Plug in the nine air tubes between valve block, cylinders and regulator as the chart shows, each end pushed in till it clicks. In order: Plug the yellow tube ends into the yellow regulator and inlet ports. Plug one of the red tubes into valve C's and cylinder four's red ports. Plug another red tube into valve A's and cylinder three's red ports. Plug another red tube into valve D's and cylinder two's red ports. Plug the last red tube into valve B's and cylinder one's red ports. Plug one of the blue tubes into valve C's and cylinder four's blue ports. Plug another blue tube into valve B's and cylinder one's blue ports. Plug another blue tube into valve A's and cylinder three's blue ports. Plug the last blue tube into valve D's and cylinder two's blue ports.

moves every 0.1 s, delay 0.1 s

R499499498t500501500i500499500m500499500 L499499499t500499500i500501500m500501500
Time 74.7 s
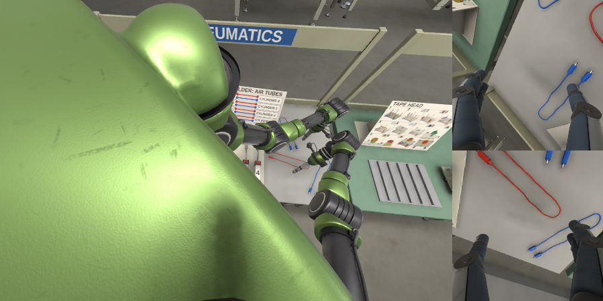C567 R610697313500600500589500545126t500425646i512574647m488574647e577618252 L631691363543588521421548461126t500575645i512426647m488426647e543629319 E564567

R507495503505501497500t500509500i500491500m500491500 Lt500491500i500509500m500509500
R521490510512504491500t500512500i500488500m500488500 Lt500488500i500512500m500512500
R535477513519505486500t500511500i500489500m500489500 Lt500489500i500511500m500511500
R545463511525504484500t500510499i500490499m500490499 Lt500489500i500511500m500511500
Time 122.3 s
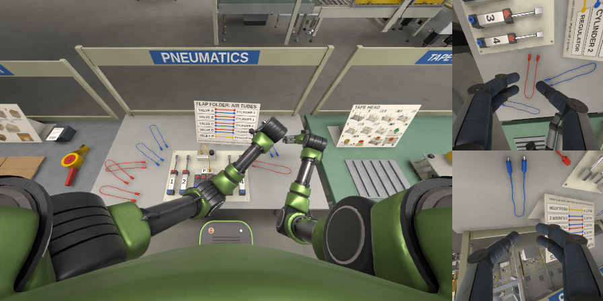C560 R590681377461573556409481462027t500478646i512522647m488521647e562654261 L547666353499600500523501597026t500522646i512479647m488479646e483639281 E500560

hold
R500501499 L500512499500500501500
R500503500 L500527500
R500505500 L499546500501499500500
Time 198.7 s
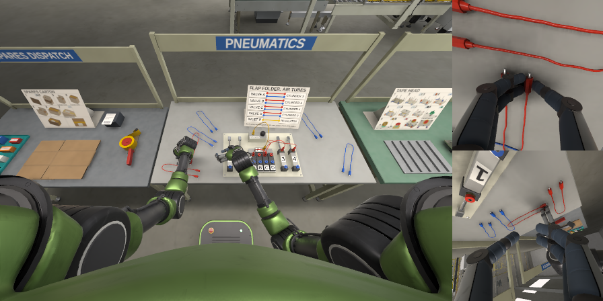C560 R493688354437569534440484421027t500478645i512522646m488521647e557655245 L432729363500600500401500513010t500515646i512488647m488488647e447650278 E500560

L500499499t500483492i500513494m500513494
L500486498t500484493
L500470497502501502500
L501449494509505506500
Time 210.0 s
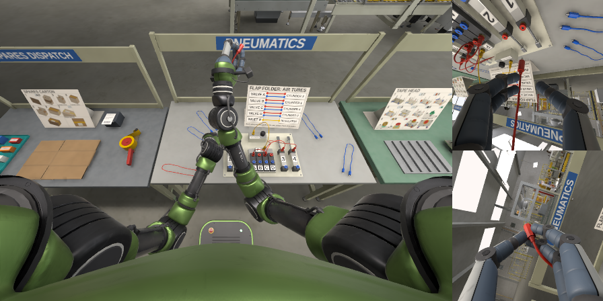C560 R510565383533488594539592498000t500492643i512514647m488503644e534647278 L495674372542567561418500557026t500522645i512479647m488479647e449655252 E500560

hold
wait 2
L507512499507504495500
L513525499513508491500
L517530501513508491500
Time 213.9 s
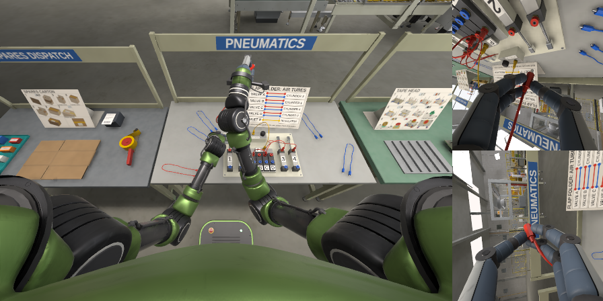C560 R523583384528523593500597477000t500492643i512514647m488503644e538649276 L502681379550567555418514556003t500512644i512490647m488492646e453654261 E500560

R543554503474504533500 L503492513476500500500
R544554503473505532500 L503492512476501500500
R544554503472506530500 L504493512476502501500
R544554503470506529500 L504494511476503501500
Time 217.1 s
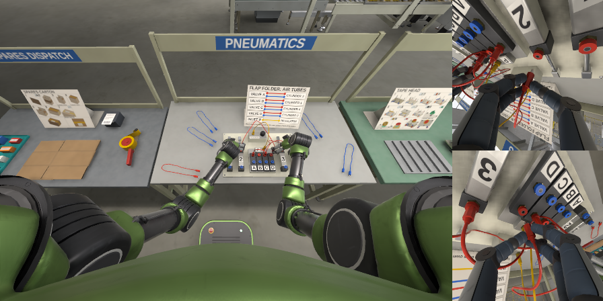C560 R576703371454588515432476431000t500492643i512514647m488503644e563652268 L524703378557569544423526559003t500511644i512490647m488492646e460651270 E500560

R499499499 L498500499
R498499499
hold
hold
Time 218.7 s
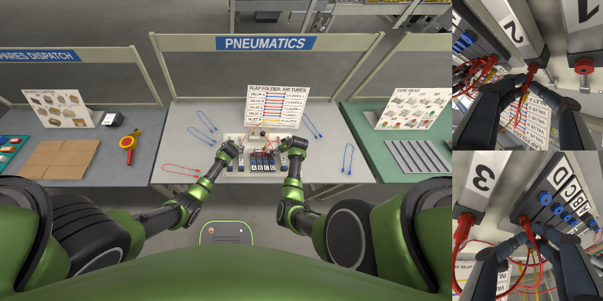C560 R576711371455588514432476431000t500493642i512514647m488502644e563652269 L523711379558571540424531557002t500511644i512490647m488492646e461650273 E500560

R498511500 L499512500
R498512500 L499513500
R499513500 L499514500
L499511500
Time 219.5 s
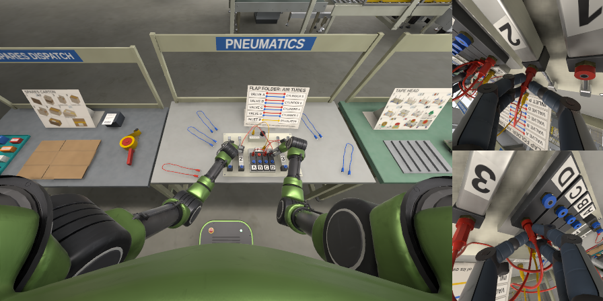C560 R576713373455588514432476431000t500494641i512515646m488502644e564652271 L524713380559570540424531557002t500509643i512489647m488491646e462649276 E500560

R498504499t500499500i500499500m500499500 L498506499t500499499i500504497m500501498
Rt500498500i500501500m500502500 L498505499t500509501i500494499m500491500
R499502499t500497500i500502500m500503500 L497503498t500513503i500490500m500488501
R503494497t500497500i500503500m500505500 L490496492t500514503i500490500m500488502
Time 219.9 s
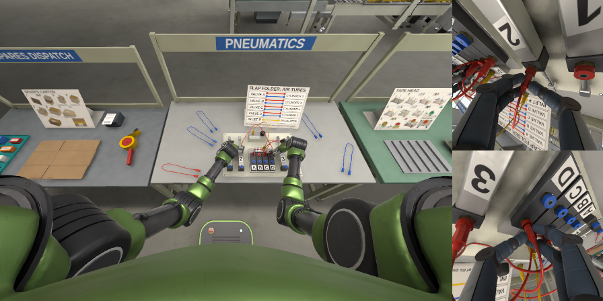C560 R576714372455588514432475431001t500492642i512517647m488503644e563652270 L523713380559571540424531557006t500511643i512487646m488489645e462649275 E500560

R509483495t500491501i500507499m500514501 L482486485t500507502i500492500m500489502
R515471493t500490502i500507499m500518501 L470471477502499499500t500502500i500497500m500494500
R519463490501500499500t500491502i500506499m500518501 L460461473504497498500i500501500
R517456485505502497500t500494502i500501500m500515501 L448458472505494498500i500502500m500502500
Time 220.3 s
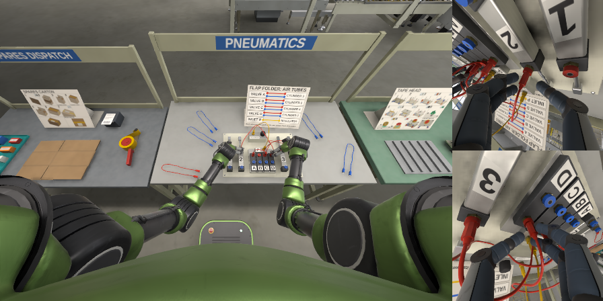C560 R578710370455588514432475431017t500485643i512523646m488514645e563652267 L518709375558571540424531557029t500523646i512477646m488476647e458652267 E500560

R511452479509504495500t500496502i500497501m500509501 L441458474505491498500m500503500
R494456471510503494500m500501501 L434461477504487499500
R476463464509501494500i500497500m500495501 L431463479502485499500m500502500
R460472460507498495500m500493500 L429465482501483499500
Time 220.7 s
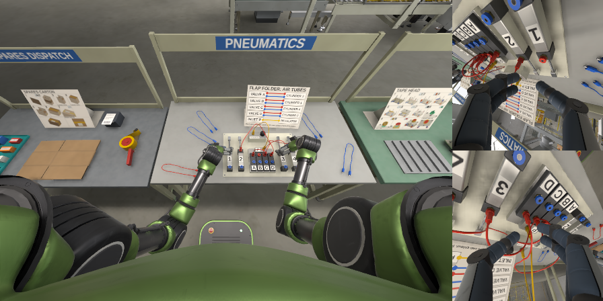C560 R583694364460589523428485432030t500478645i512523647m488528647e561654260 L499695367555568549419529551027t500522645i512479646m488477647e448655251 E500560

R453479459504497496500 L428466483501482500500
R449485462502495497500 L428467484500481500500
R447489465501494497500 L428467484500480500500
R445493468500492498500 L428468485500479500500
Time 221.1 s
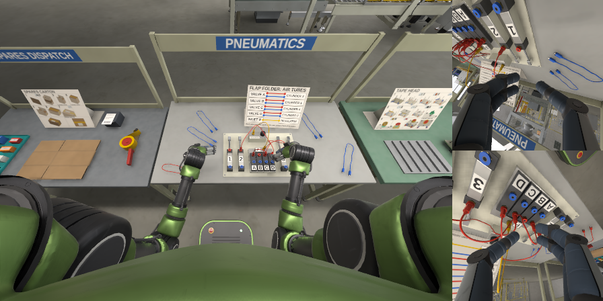C560 R569686351465589527429494429027t500478645i512521647m488522647e555655242 L474683361544567560410529533027t500522645i512479646m488478647e444655239 E500560

R443496471499490498500 L428468485501478500500
R441498474499489498500 L428469484501478500500
R440500476499488497500 L428469483501478501500
R439503478499487497500 L427472481502478501500
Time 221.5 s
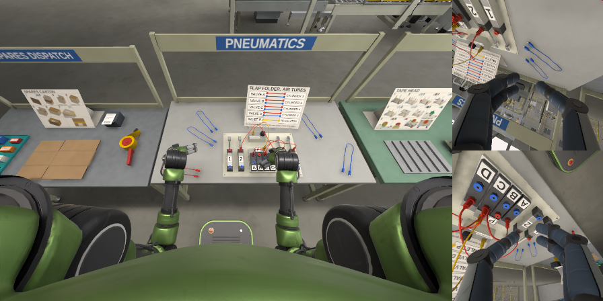C560 R549684341465591523437496422027t500478645i512521647m488522647e556654230 L449672356528566570405530510027t500522645i512479646m488478647e445654233 E500560

R439505480499486497500 L427474480502478501500
R438506483499486497500 L426478477503478502500
R438507485500486497500 L426480476503478502500
R438509487500487497500 L426485473503478503500
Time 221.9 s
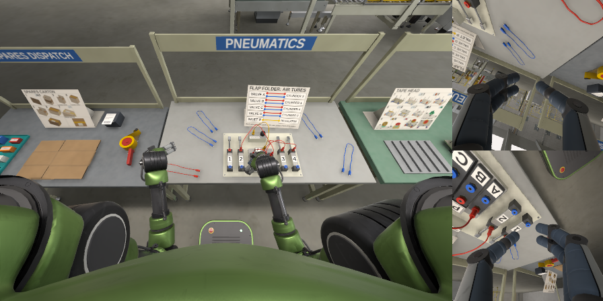C560 R527685334466593517450498413027t500478645i512521647m488521647e562653229 L423662349509565576405530487027t500522645i512479646m488478647e448654231 E500560

R438510487500487497500 L426488471503478504500
R438511489500488497500 L427491469503479505500
R437512491501489497500 L427494467503480505500
R438514494501490497500 L427496466503481506500
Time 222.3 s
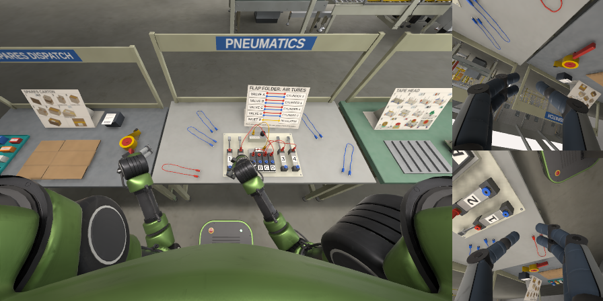C560 R506689329469594512464500407027t500478645i512521647m488521647e563654236 L397658340488562578411527464026t500522645i512479646m488478647e453654231 E500560

R438517496501492496500 L427497465503481507500
R439519500500493495500 L428500464502482508500
R440522504500495494500 L429503463502482507500
R442524509499497493500 L433512459500483506500
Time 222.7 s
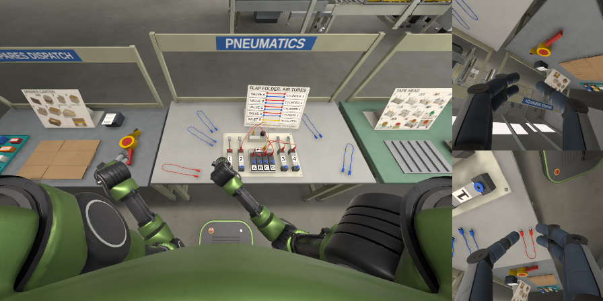C560 R484695328473596510474503403027t500478645i512521647m488521647e556655246 L372656328467557575419523447026t500522645i512479646m488478647e456654234 E500560

R445527513498498491500 L440522456498485505500
R449529514497499490500 L454537452496487502500
R455530514496499489500 L470549451494489499500
R463529512495500488500 L488558453493492496500
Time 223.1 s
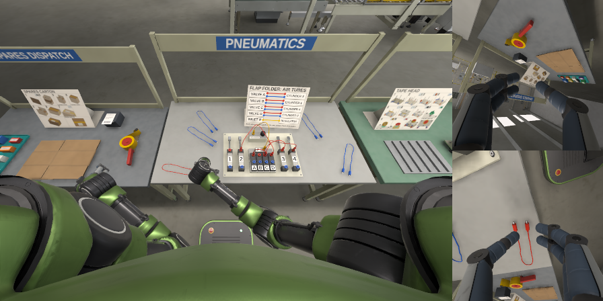C560 R464705332483598507478503403027t500478645i512521647m488521647e539653259 L351663313451556567428518433026t500522645i512479646m488478647e457654238 E500560

R471528510494500487500 L501561458493494494500
R482526506495500490500 L509554466494496494500
R490524503497500494500 L511544474495498495500
R496518500 L509528484497499497500
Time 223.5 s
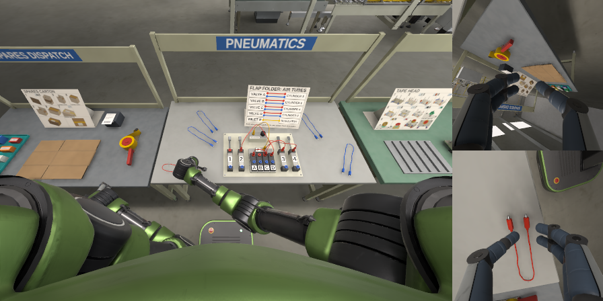C560 R453715336498600500478500402027t500478645i512521647m488521647e521645270 L348684298450564558435517426026t500522645i512479646m488478647e463653237 E500560

R498510500500500499500 L506515491
hold
hold
R501500499
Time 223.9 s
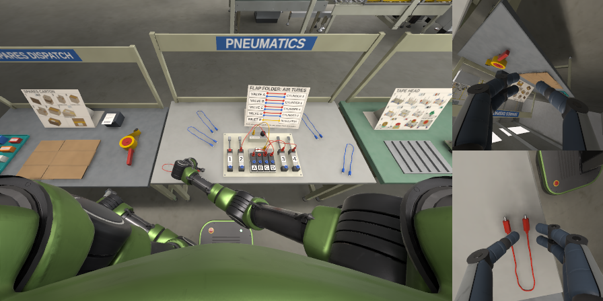C560 R452720336500600499478499402027t500478645i512521647m488521647e517642273 L350692294452567556436516425026t500522645i512479646m488478647e466653236 E500560

hold
L501499499
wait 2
R502499499 L502499499
R503499499 L503499499
hold
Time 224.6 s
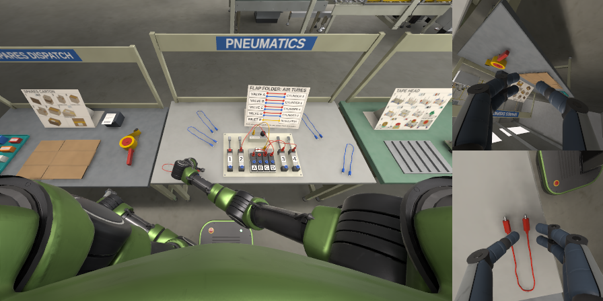C560 R452720336500600499478499402027t500478645i512521647m488521647e517642273 L350692294452567556436516425026t500522645i512479646m488478647e466653236 E500560

hold
hold
R503507500
R505515500501499501500
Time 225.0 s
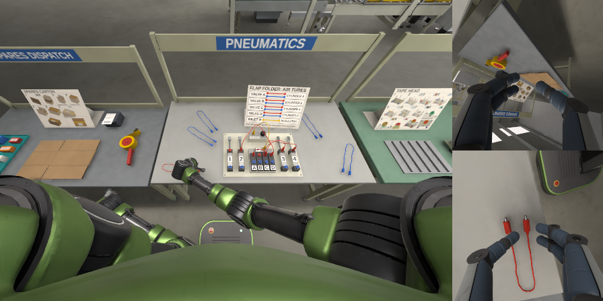C560 R452720336500600499478499402027t500478645i512521647m488521647e518643272 L351692294452567556436516425026t500522645i512479646m488478647e466653236 E500560

R505521500
R503521499
R501517499
R501512499t500504500i500496500m500496500
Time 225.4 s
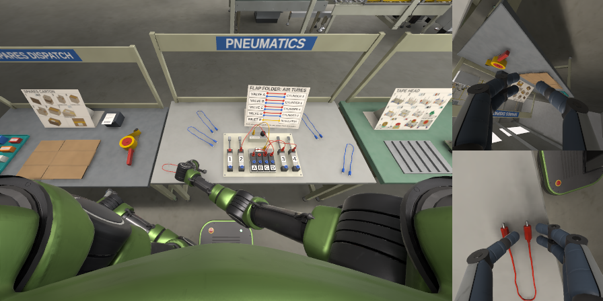C560 R453727336500600500479500402027t500478645i512521647m488521647e517642273 L351692294452567556436516425026t500522645i512479646m488478647e466653236 E500560

Rt500505500i500495500m500495500
R501502498t500505500m500495500
R501501498t500505500i500495500m500495500
Rt500505500i500495500m500495500
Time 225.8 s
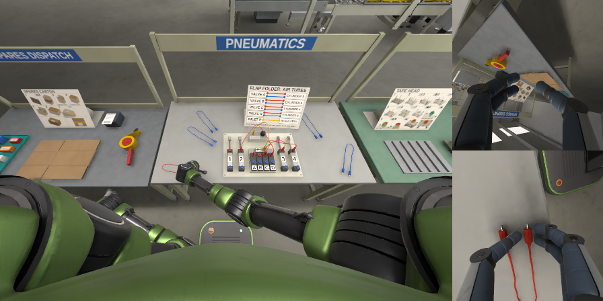C560 R453729336500600500479500402018t500482645i512517647m488517647e516641274 L351692294452567556436516425026t500522645i512479646m488478647e466653236 E500560

Rt500505500i500495500m500495500
Rt500505500i500495500m500495500
Rt500499500i500499500m500498500
Rt500506497i500495498m500495498
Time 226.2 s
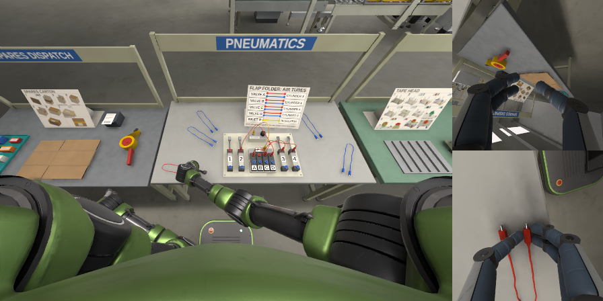C560 R453729337500600500479500402011t500486646i512513647m488513647e516641274 L351692294452567556436516425026t500522645i512479646m488478647e466653236 E500560

Rt500512494i500491496m500491496
R502499499t500518492i500488495m500488495 L501497500
R502487499t500516493i500488495m500488495 L500488507501501502500
R503473500502500501500 L499475516502503505500
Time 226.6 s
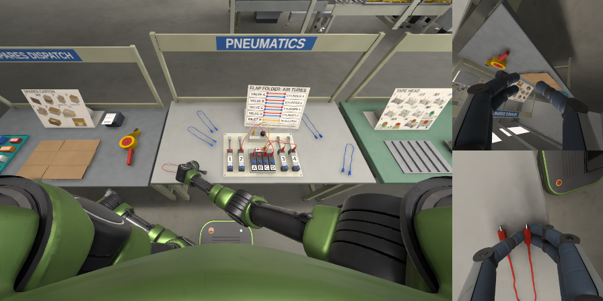C560 R453729336500600500479500402008t500487644i512512646m488512646e516641274 L351691294452567556436516425026t500522645i512479646m488478647e466653236 E500560

R504460500507499505500 L499460527504505508500
R507452499514496509500 L501450534506507511500
R511442499521494510500 L504443538507508512500
R514432500525492509500 L508441539508508512500
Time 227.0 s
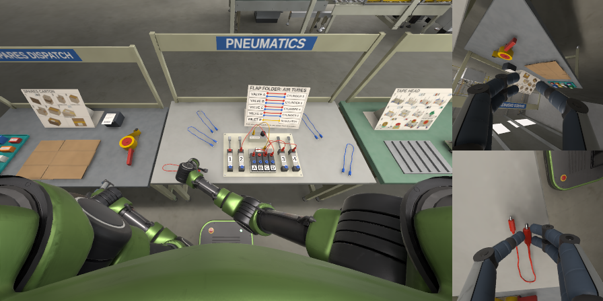C560 R454716337493599510481508402008t500487644i512512646m488512646e524647268 L350678304449559562430513430026t500522645i512479646m488478647e464653235 E500560

R516426502528491505500 L512440539509509512500
R517425503529491501500 L516440538509509511500
R517425504529493498500 L520441537509509511500
R518424504529494496500 L524442536510509510500
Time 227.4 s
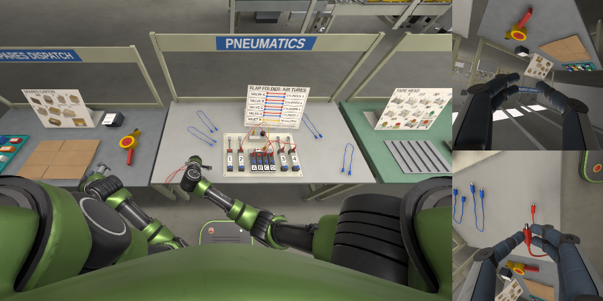C560 R459690339485590540490539408008t500487644i512512646m488512646e538653257 L354657319449545573421509439026t500522645i512479646m488478647e460653235 E500560

R518424504529496494500 L529444535510510510500
R518424504529497493500 L533445534510511509500
R517424504529499492500 L539447532510511508500
R515424504528500492500 L544451531510512507500
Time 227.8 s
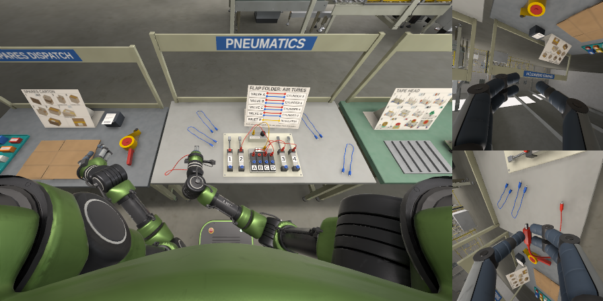C560 R465664341488573567498568426008t500488644i512512646m488512646e546654252 L364637331453531583414506449026t500522645i512479646m488478647e457654234 E500560

R513424503527502493500 L550458531510513506500
R512426503525504494500 L555465530509514505500
R510433502522504496500 L560477529507515503500
R507441501518504497500 L564488527504516502500
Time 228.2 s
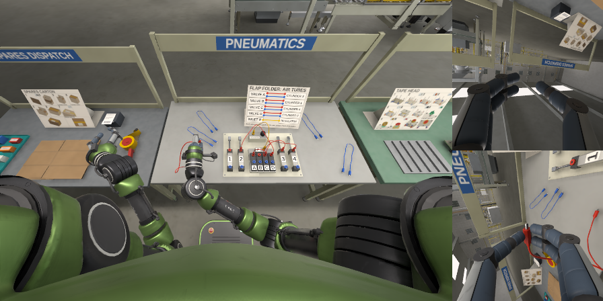C560 R470637343495550587503587450008t500488644i512512646m488512646e547655251 L382622343464518592407504463026t500522645i512479646m488478647e454654233 E500560

R505451500514504499500 L565505524501516500500
R504458500511503500500 L565518520498516499500
R503462500508502502500 L562532515494515498500
R502463500506502502500 L558541511492515498500
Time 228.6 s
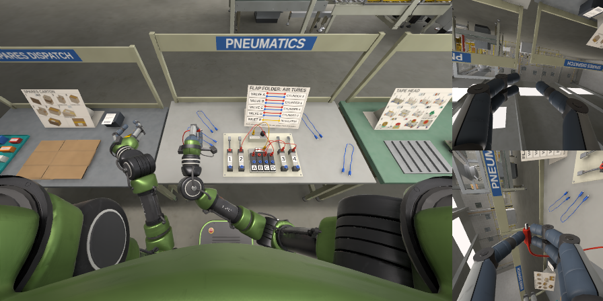C560 R471620344499535594502594465008t500488644i512512646m488512646e544654252 L404624352482518597402505480026t500522645i512479646m488478647e451653228 E500560

R502463499504501502500 L554549506490514499500
R502462499 L550553501489513499500
R502459499 L547556496488512500500
R502459499 L544558491487511500500
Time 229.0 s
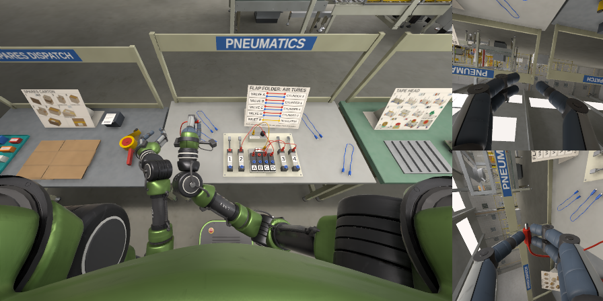C560 R472607344500531595500595469008t500488644i512512646m488512646e539653254 L423641354497529596400505496026t500522645i512479646m488478647e448652221 E500560

R501470498t500514494i500487494m500487494 L541559487487510501500
R501484498 L538560483487510501500
L535560479487510502500
L533560475486510502500
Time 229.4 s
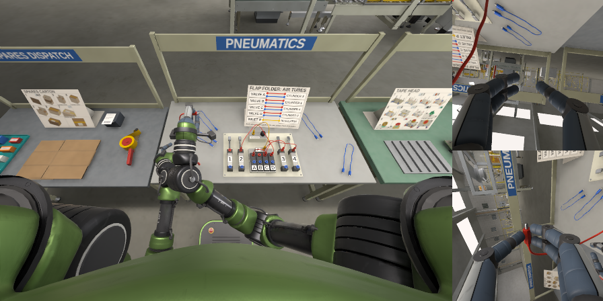C560 R472598344499531595500595469008t500487644i512512646m488512646e533652257 L438663350508544590400504507026t500522645i512479646m488478647e444650214 E500560

L530559471486510503500
L527558467486509504500
L522556465487509504500
L518552466488508504500
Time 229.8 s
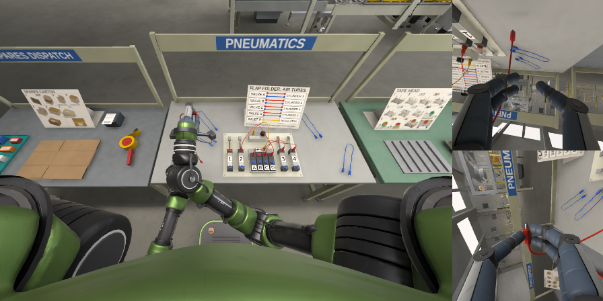C560 R472598344499531595500595469008t500487644i512512646m488512646e533652257 L448684340515558580402502518026t500522645i512479646m488478647e438647209 E500560

L514541476491506503500
L511529488494504502500
L507516497
L505508500
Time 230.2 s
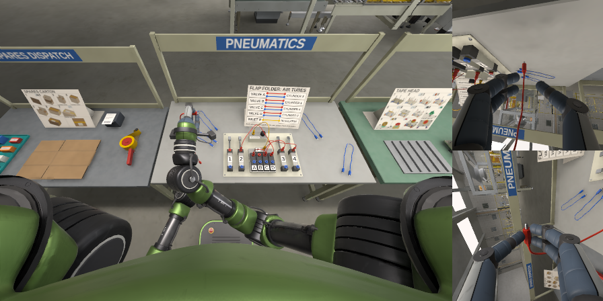C560 R472598344499531595500595469008t500487644i512512646m488512646e533652257 L453698332518567572403501524026t500522645i512479646m488478647e433646207 E500560

L503502500500501500500
hold
hold
hold
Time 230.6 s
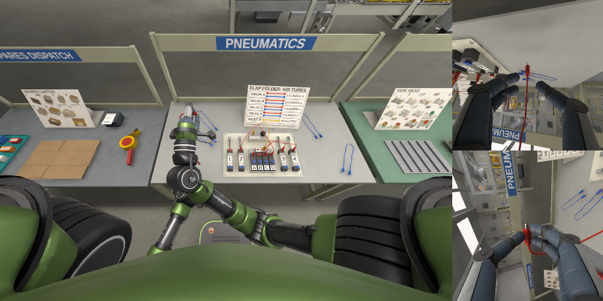C560 R472598344499531595500595469008t500487644i512512646m488512646e533652257 L453699332519567572403501525026t500522645i512479646m488478647e433646207 E500560

hold
hold
hold
hold
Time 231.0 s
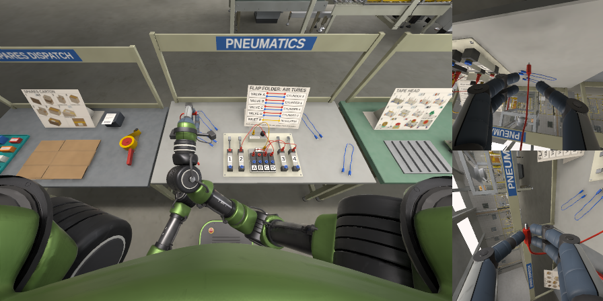C560 R472598344499531595500595469008t500487644i512512646m488512646e533652257 L453699332519567572403501525026t500522645i512479646m488478647e433646207 E500560

hold
hold
hold
hold
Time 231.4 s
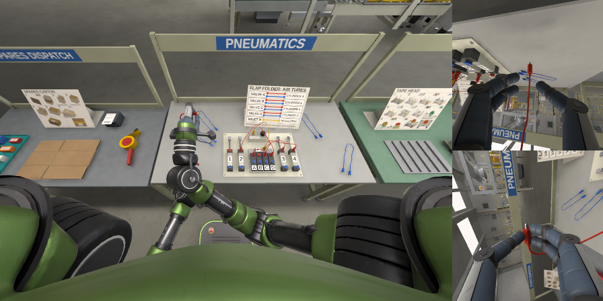C560 R472598344499531595500595469008t500487644i512512646m488512646e533652257 L453699332519567572403501525026t500522645i512479646m488478647e433646207 E500560

hold
hold
hold
hold
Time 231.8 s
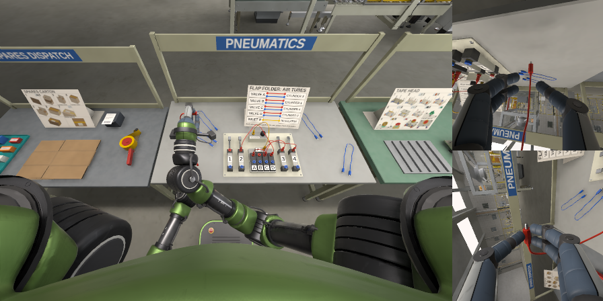C560 R472598344499531595500595469008t500487644i512512646m488512646e533652257 L453699332519567572403501525026t500522645i512479646m488478647e433646207 E500560

hold
hold
hold
hold
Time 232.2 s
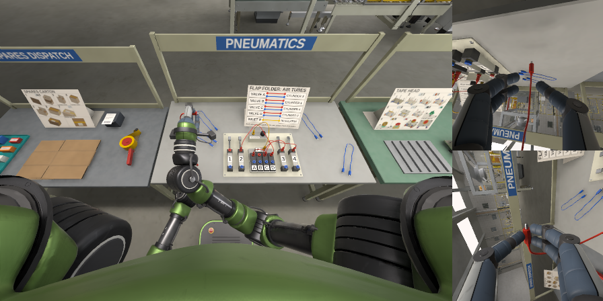C560 R472598344499531595500595469008t500487644i512512646m488512646e533652257 L453699332519567572403501525026t500522645i512479646m488478647e433646207 E500560

Rt500513495
hold
L500502501
L498513512502500499500
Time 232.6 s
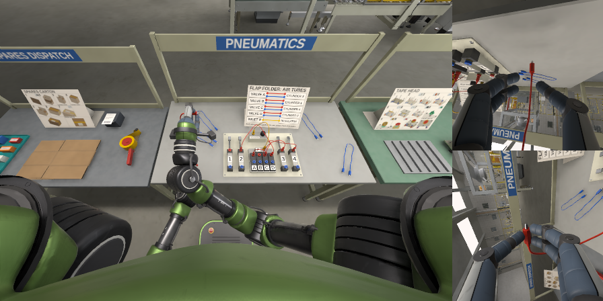C560 R472598344499531595500595469008t500487645i512512646m488512646e533652257 L453699332519567572403501525026t500522645i512479646m488478647e433646207 E500560

L497524525504499498500
L498530532505500497500
L501528531505501498500
L503522525
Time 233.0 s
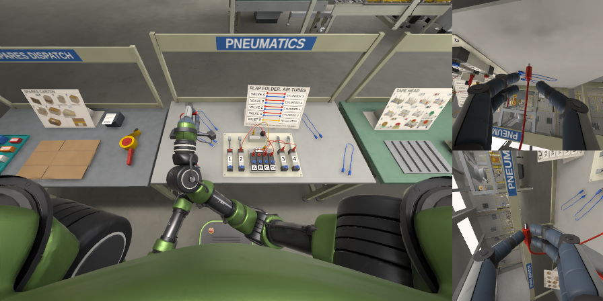C560 R472598344499531595500595469008t500487645i512512646m488512646e533652257 L452707341521563575403502525026t500522645i512479646m488478647e437649213 E500560

L504515518502500499500
L503508510
L502504504
hold
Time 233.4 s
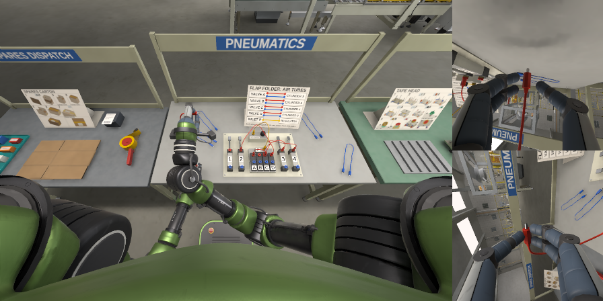C560 R472598344499531595500595469008t500487645i512512646m488512646e533652257 L453713347522561576403503525026t500522645i512479646m488478647e440651220 E500560

hold
hold
L502499499499500501500t500496500i500504500m500505500
L503499499499500502500t500495500i500505500
Lm500506500
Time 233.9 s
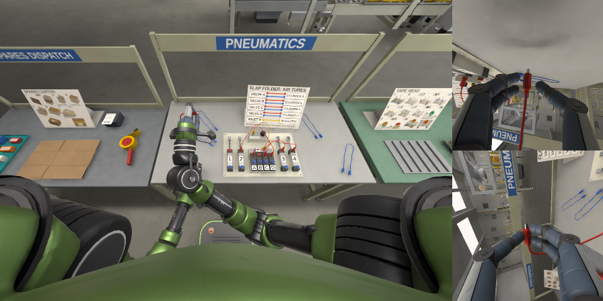C560 R472598344499531595500595469008t500487645i512512646m488512646e533652257 L453713347521562576403502525023t500521645i512480646m488480647e440651221 E500560

Lt500495500i500505500m500506500
Lt500495500i500505500m500506500
Lt500495500i500505500m500506500
Lt500495500i500505500m500506500
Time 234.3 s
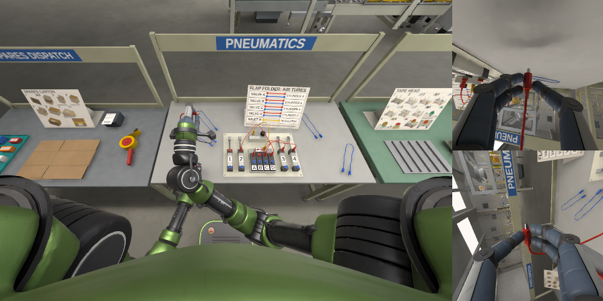C560 R472598344499531595500595469008t500487645i512512646m488512646e533652257 L454713348521562576403501525013t500516645i512485647m488486647e440652221 E500560

Lt500499500i500501500m500506500
Lt500501500m500503500
Lt500493497i500506498m500505498
R503500499500500501500 L501496500500501501500t500487494i500510496m500507496
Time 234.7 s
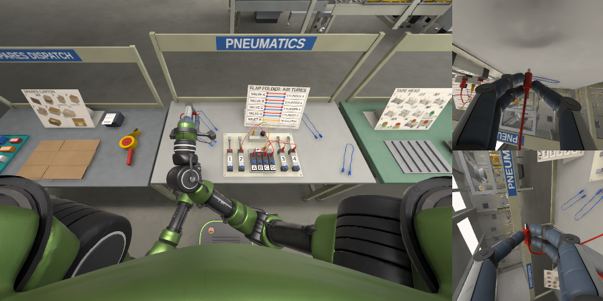C560 R472598344499531595500595469008t500487645i512512646m488512646e533652257 L454713347521562576403501525008t500514646i512487647m488491648e440652221 E500560

R513505500500500504500 L504481503502504504500t500486494i500510496m500508496
R525512502500500507500 L506462507505508508500i500511495
R539519503499499512500 L510442510508512513500t500490496i500512495
R548524504499498515500 L513429512510515518500i500513494
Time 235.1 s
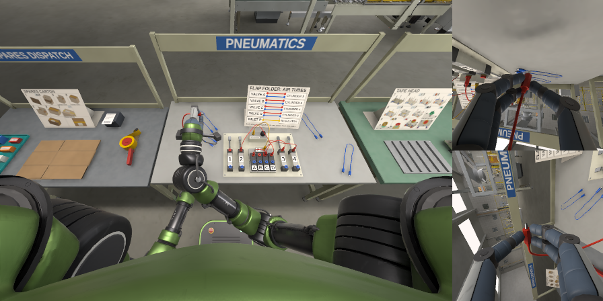C560 R477600344498531595495595469008t500487645i512512646m488512646e537653256 L455705349522561576405495531002t500510644i512487647m488494646e440651220 E500560

R553528505499498519500 L515422512511517523500t500490496
R554531505498498520500 L516420511512517527500t500488495i500515494m500507497
R552534505497499522500 L517420509512517530500t500487494i500516493m500508496
R549535505497499522500 L519420508512516532500i500517493
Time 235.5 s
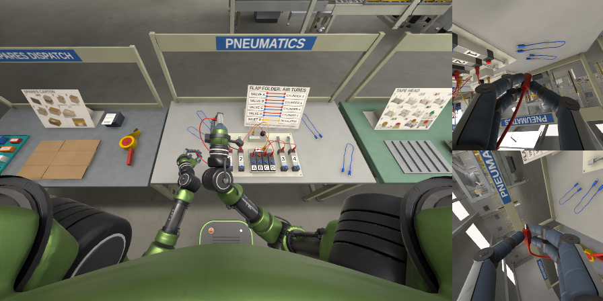C560 R494611347488532594475591466008t500487645i512512646m488512646e554655248 L460679354521557579419465547001t500509644i512487647m488495645e438651219 E500560

R544538505496500522500 L520421507513515535500t500487494m500506497
R540540506496500522500 L520421507514513536500m500505498
R535543506495501523500 L521422506515511537500
R530546506495501524500 L522422505515509538500
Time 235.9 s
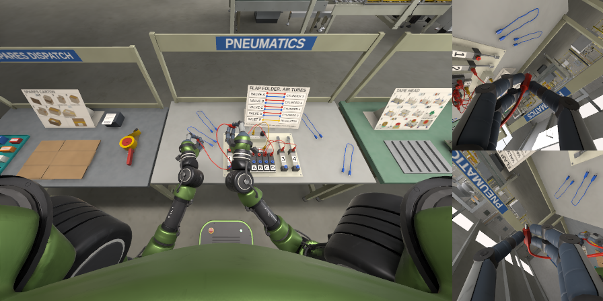C560 R509624349478531592452579462008t500487645i512512646m488512646e567654235 L466651357512552585451429550000t500509644i512487647m488496645e436651222 E500560

R522548505494500524500 L524423504516506538500i500518492
R515551505494499525500 L524423503517503537500
R507554505493498525500 L525423503519501535500
R501556504493498526500 L525423502519498534500t500487494i500515494m500508496
